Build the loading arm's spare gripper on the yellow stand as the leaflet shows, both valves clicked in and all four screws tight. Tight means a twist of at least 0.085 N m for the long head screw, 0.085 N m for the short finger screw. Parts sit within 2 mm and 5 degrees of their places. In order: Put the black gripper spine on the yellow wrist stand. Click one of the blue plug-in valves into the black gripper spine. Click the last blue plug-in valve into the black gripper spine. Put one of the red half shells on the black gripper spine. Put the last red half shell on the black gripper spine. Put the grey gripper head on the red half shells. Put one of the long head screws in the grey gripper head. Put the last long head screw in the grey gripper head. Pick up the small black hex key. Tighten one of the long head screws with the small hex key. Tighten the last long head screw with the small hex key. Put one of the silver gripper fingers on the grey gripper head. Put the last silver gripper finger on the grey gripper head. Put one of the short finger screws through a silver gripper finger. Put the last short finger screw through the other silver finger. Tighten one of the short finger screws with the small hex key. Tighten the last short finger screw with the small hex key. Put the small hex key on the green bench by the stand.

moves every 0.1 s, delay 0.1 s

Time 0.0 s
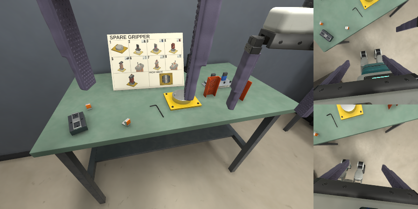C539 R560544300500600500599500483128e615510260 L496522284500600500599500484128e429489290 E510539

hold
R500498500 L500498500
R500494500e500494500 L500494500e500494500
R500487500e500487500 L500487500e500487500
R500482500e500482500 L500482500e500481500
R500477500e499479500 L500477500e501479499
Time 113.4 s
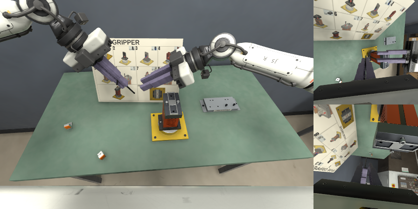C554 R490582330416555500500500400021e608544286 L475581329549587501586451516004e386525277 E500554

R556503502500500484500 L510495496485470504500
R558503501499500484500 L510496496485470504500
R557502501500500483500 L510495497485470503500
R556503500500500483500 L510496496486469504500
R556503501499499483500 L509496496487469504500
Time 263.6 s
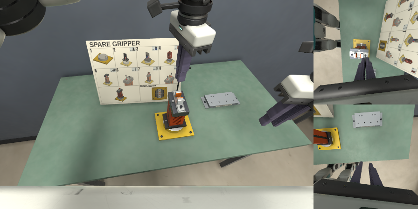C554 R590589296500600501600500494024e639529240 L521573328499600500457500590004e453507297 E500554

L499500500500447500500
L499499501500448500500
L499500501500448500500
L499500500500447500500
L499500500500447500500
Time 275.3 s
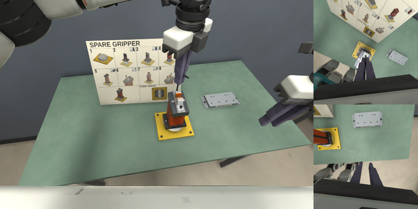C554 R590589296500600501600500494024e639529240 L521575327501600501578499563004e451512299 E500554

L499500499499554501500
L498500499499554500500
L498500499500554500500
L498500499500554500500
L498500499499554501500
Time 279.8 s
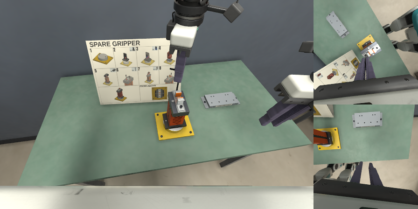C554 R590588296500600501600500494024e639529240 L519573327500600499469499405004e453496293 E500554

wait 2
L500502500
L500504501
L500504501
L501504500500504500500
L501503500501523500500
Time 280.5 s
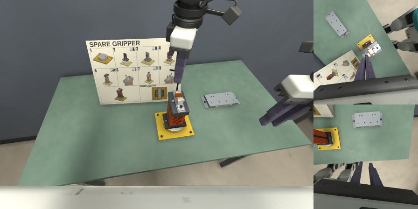C554 R590589296500600501600500494024e639529240 L520574327501600499468499405004e453497293 E500554

L500501501501543500500
L500500501500552500500
L500500501500553500500
L500500501500554500500
L501500501500554500500
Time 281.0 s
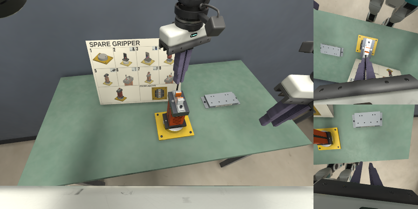C554 R590589296500600501600500494024e639529240 L520575328500600500408500460004e453501295 E500554

L501500500500554500500
L501500500500554500500
L501500500500554500500
L500500499500553500500
L500500499500553500500e499503501
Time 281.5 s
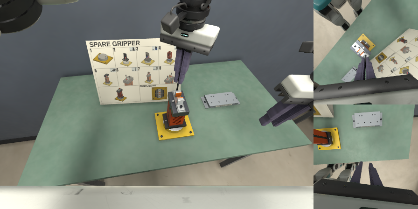C554 R590589296500600501600500494024e639529240 L521575328499600500418500557004e452506297 E500554

L500500499500554500500
L501500499500554500500
L501500498500554500500
L500500498500554500500
L500500499500554500500
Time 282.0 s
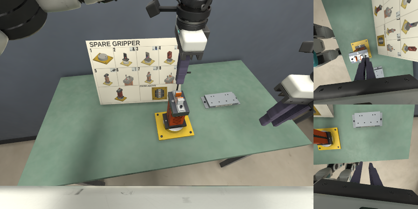C554 R590588296500600501600500494024e639529240 L521575327500600501505499600004e452509298 E500554

L500500499499554500500
L500500499499554501500
L500501499500554500500
L500501499500552500500
L499501500500543500500
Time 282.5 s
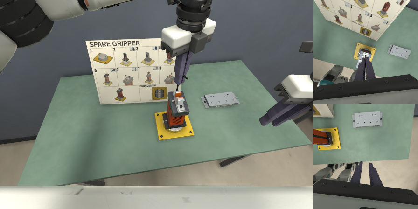C554 R590588296500600501600500494024e639529240 L521575327500600501588500548004e451512299 E500554

L499500500500533500500
L499500500500528500500
L499500500500527500500
L499500500500527500500
L499501500500528500500
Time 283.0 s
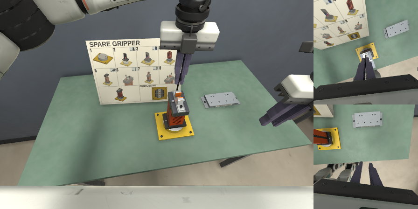C554 R590588296500600501600500494024e639529240 L521575326500600500599500489004e451514299 E500554

L499501500500528500500
L499501500500527500500
L499501501500527501500
L499501501500527501500
L499501501500527500500
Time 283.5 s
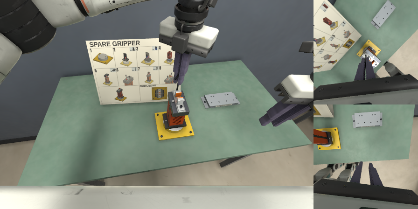C554 R590588296500600501600500494024e639529240 L520575326501600500581500441004e450516300 E500554

L499501501500526500500
L500501500500516500500
L500501500
L500501500500501501500
hold
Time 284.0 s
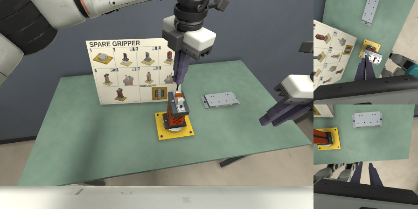C554 R590588296500600501600500494024e639529240 L520575327501600500560499420004e450516300 E500554

hold
L499501500500504500500
L499501500500508500500
L499501500500509500500
L499501500500509500500
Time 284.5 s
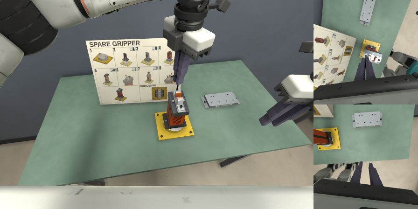C554 R590588296500600501600500494024e639529240 L520575327501600500553500415004e450516300 E500554

hold
L500501500500502501500
hold
hold
hold
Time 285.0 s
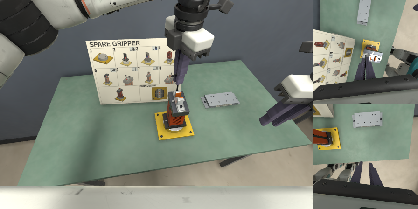C554 R590588296500600501600500494024e639529240 L520575327500600500547500412004e450517300 E500554

L499501500500494500500
L499500500500489500500e500496500
L499500500499490500500
L500498500500494500500
L500497500500496501500
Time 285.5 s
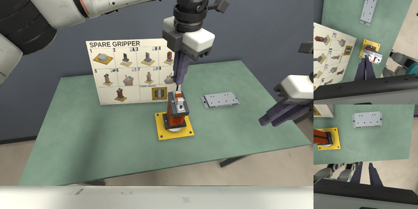C554 R589589296500600501600500494024e639529240 L520575327501600500557499418004e450516300 E500554

L500496500500497501500
L500497500500498500500
L501497500
hold
hold
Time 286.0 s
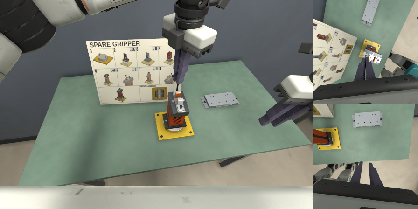C554 R590589296500600501600500494024e639529240 L520574327501600500561499420004e450515300 E500554

hold
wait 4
L500496500500489500500
L501491500500476500500
L501489500500463500500
L500490500500452500500
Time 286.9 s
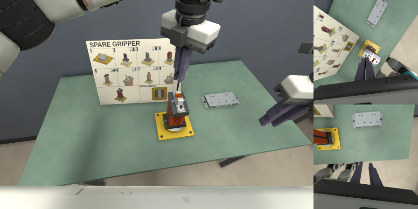C554 R590589296500600501600500494024e639529240 L520571327501600500578499438004e451514299 E500554

L499493498500447500500
L500494496500447500500
L500495494500447500500
L500496492499447500500e498489497
L500497492500446500500
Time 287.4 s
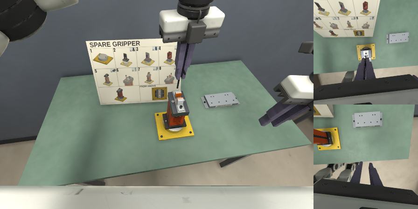C554 R590589296500600501600500494024e639529240 L520568325500600501595500531004e451510298 E500554

L500497492500446500500
L501499491500447499500
L502500491500447499500
L501500489499446500500
L502499489499446500500
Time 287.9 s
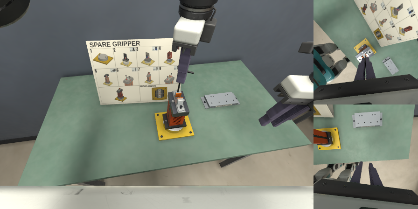C554 R590589296500600501600500494024e639529240 L521567320500600501525499597004e449505297 E500554

L502499489500446500500
L501500490500446500500
L501501490500447500500e501486494
L501501490500447500500
L502501491500446500500
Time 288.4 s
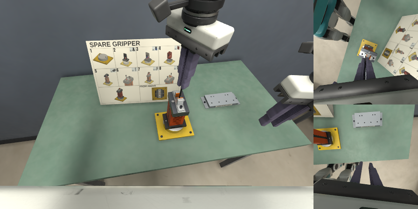C554 R590589296500600501600500494024e639529240 L521567315500600500431500572004e449499294 E500554

L502502493500446500500
L502504495500447500500
L501505497500447500500
L500505497499446500500
L500504497500446500500e504486491
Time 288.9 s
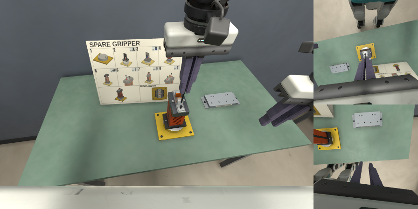C554 R590589296500600501600500494024e639529240 L522569311500600500402500480004e450492291 E500554

L499505498500447500500e505485490
L499505499500449500500
L500506499500457500500
L501506499500469500500
L501504499500484500500
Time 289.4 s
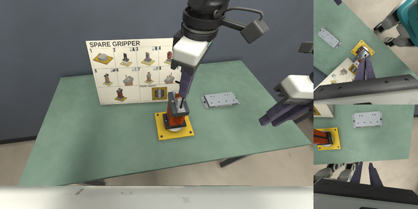C554 R590589296500600501600500494024e639529240 L522572310500600500455500411004e453486287 E500554

L500501500500495500500
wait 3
L500500500500500500500
hold
hold
L500501500
L500503501
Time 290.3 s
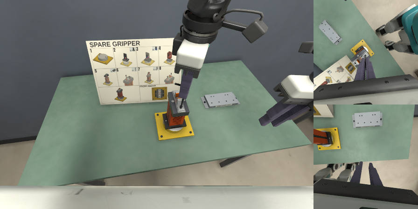C554 R590589296500600501600500494024e639529240 L522573310500600500463500407004e454485286 E500554

L500504501
L500504501500504500500
L500502500500522500500
L500501500500540500500
L500500501500549500500
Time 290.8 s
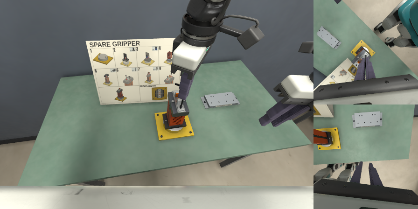C554 R590589296500600501600500494024e639529240 L522574310500600500443500418004e453487287 E500554

L500500501500551500500
L500500501500551500500
L501500500500551500500
L501499500500551500500
L501499500500551500500
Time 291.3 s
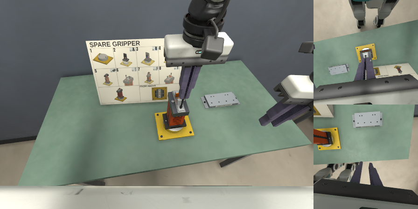C554 R590589296500600501600500494024e639529240 L522574311500600500400500499004e451494292 E500554

L501499500500551500500
L500500499500551500500
L500500499500551500500
L501500499500551500500e500507503
L501500499500551501500
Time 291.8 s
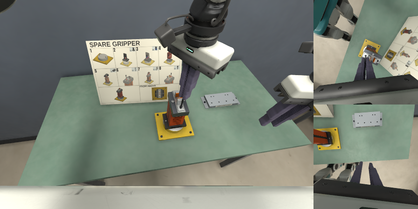C554 R590589296500600501600500494024e639529240 L523574311500600501443499582004e450501295 E500554

L500500499500551500500
L500500500499551500500
L499500500499550500500
L499500499500550500500
L498500499501551500500
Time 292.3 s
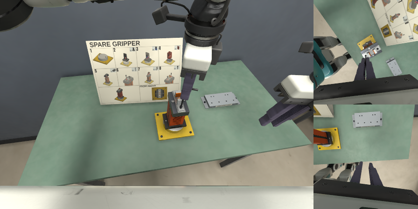C554 R590589296500600501600500494024e639529240 L524574310500600500534500594004e449506297 E500554

L498500499500551500500
L498500500500551501500
L498500500500551501500
L498499500501551501500e500503501
L499499500501551501500
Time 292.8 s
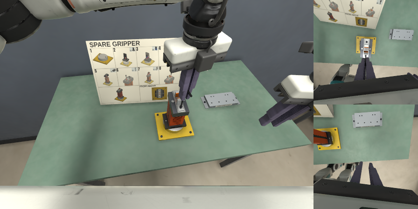C554 R589589296500600501600500494024e639529240 L523574310501600500597499526004e448511299 E500554

L499499500500551501500
L499500500500551500500
L499500500500551500500
L499500500500551500500
L499500500500548501500
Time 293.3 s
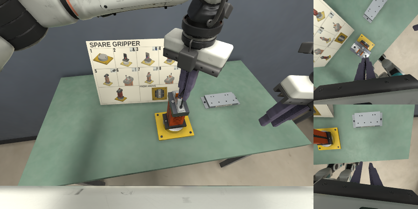C554 R590589296500600501600500494024e639529240 L523574310501600500576499436004e448514300 E500554

L499500500500530501500
hold
hold
L499500499500500500500
hold
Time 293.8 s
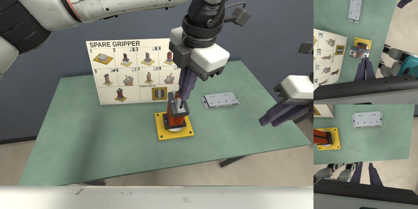C554 R590589296500600501600500494024e639529240 L522574310501600500549500413004e448516300 E500554

hold
L499498500500497501500
L499497500500493501500
L500496500500491501500
L501497500500487500500
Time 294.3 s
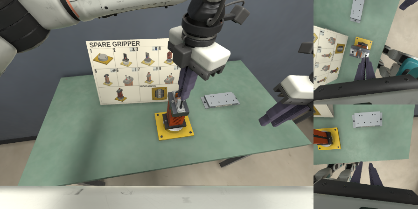C554 R590589296500600501600500494024e639529240 L522574310500600500554500416004e448515300 E500554

L501498500500472500500
L501499499500456500500
L501500499500449499500e499491498
L501500500500448499500
L500500500499448500500
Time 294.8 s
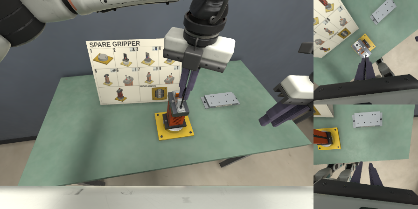C554 R590589296500600501600500494024e639529240 L523573310500600501595500470004e448512299 E500554

L500500500500447500500
L501500500500447500500
L501500500500448499500
L501499501500448499500
L500499500500447500500e501488496
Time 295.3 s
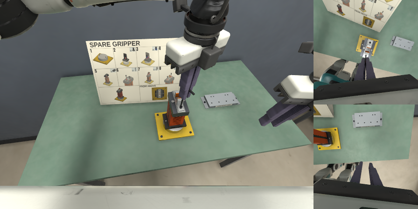C554 R590589296500600501600500494024e639529240 L523573310500600501577499563004e449509298 E500554

L501500500500447500500
L501500501500447500500
L501500501500447500500
L501500501500447500500
L500499501500447500500
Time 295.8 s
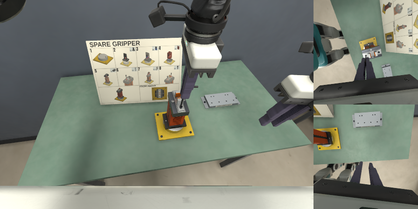C554 R590589296500600501600500494024e639529240 L523573310499600500488500599004e450503296 E500554

L499499501500448500500
L499500501500448500500
L499500501500447500500e501487494
L499500500500447500500
L499500500500447500500
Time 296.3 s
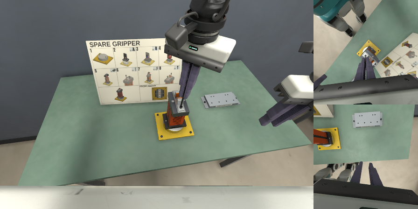C554 R590589296500600501600500494024e639529240 L523573311500600500410500544004e450498294 E500554

L499500500500447500500
L499500500500447500500
L499500499500448500500
L499500498500448500500
L499500499500447501500e507484489
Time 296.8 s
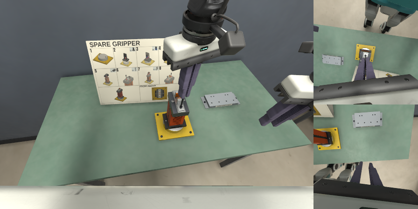C554 R590589296500600501600500494024e639529240 L522573310500600499414500449004e451491290 E500554

L500499500500451501500
L500499500500469500500
hold
hold
L500500500500500500500
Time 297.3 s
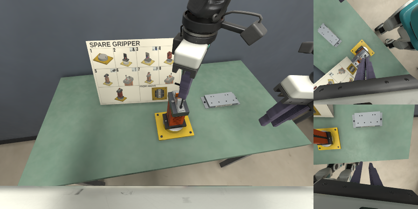C554 R590589296500600501600500494024e639529240 L522573310500600500456500410004e453486286 E500554

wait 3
L501501500
L502502501
L501503501
hold
L500502500
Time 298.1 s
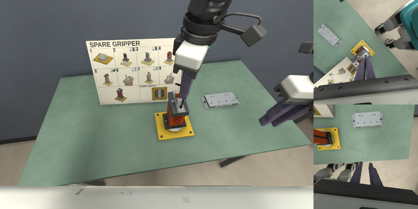C554 R590589296500600501600500494024e639529240 L522574310500600500456500410004e454486287 E500554

L500502500500504500500
L500502501500521500500
L500501501500540500500
L501500501500549499500
L501500501500550499500
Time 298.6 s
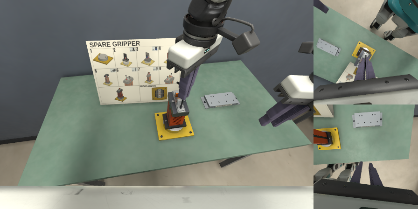C554 R590589296500600501600500494024e639529240 L522574311499600500424499435004e453489289 E500554

L501500500500550500500
L501500500500550500500
L501500500500550500500
L501501500499550499500
L501501500499550499500
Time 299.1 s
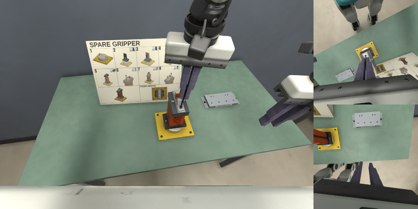C554 R590589296500600501600500494024e639529240 L523574311499600500403499524004e451496293 E500554

L501501500500551500500
L501501499500551500500e499507503
L501501499500550500500
L500501499500550499500
L500500499500550499500
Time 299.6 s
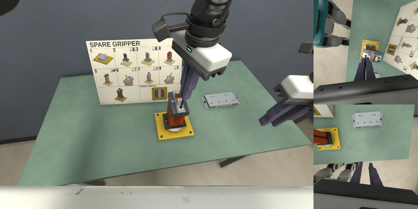C554 R590589296500600501600500494024e639529240 L523574311499600501463499593004e450501296 E500554

L500500500500550500500
L500500499500551501500
L500500499500551500500
L500500499500550500500
L500500500500550500500
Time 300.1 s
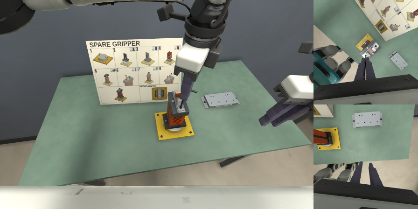C554 R590589296500600501600500494024e639529240 L523574310500600501555499584004e449507298 E500554

L500500500500550500500
L499500500500550500500
L499500500500551500500
L499500500500551500500e499504501
L499500500500550500500
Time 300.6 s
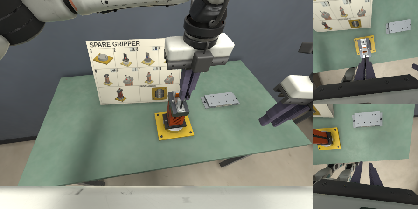C554 R590589296500600501600500494024e639529240 L523574310500600500600500504004e449512299 E500554

L499500500500550500500
L499500500500550500500
L500501500500550500500
L500501500500547500500
L500501500500530500500
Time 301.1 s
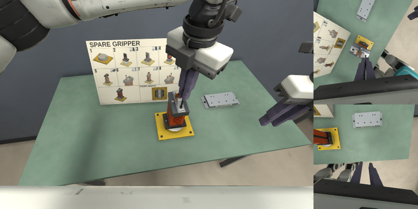C554 R590589296500600501600500494024e639529240 L523574310500600500562500422004e448515300 E500554

hold
hold
hold
L500499500500497500500
L500498501500493500500
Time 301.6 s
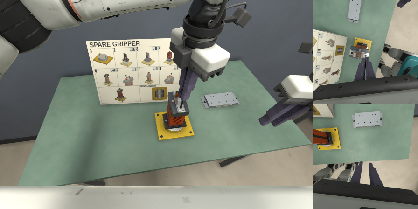C554 R590589296500600501600500494024e639529240 L522574310500600500548500412004e449516300 E500554

L500496500500491500500
L501496500500487500500
L501498499500472500500
L501499499500456500500
L501500499500449500500e499492498
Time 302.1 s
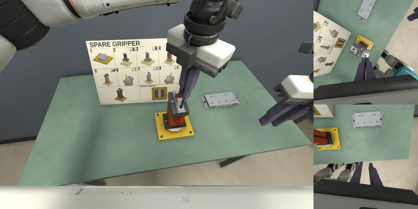C554 R590589296500600501600500494024e639529240 L523573310500600500576500435004e449514300 E500554

L501500499500448500500
L501500500500448499500
L502499501500448499500
L501500501500447500500
L501500500500447500500
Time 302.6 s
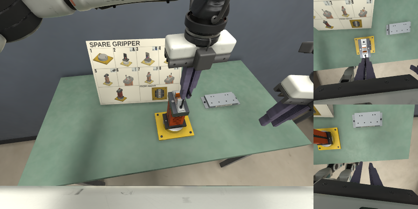C554 R590589296500600501600500494024e639529240 L524573310501600500596499527004e449510299 E500554

L501499500500447500500e500488496
L500499501500447500500
L501499501500448500500
L501500501500448500500
L500500501500447499500
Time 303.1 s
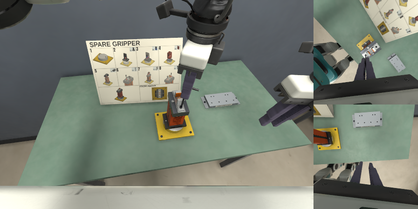C554 R590589296500600501600500494024e639529240 L524573310499600500529500596004e450505297 E500554

L499500501500447499500
L499499502500447500500
L500499502500447500500
L500500502500447500500e503487494
L499501501500447500500
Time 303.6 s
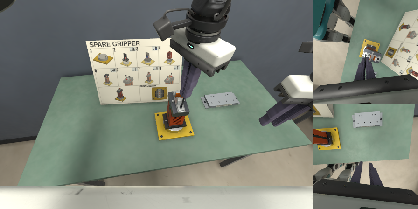C554 R590589296500600501600500494024e639529240 L524573311500600500435500576004e450501295 E500554

L499500501500447500500
L499500500500448500500
L499500500500448500500
L498501499500447500500
L498500500500447500500
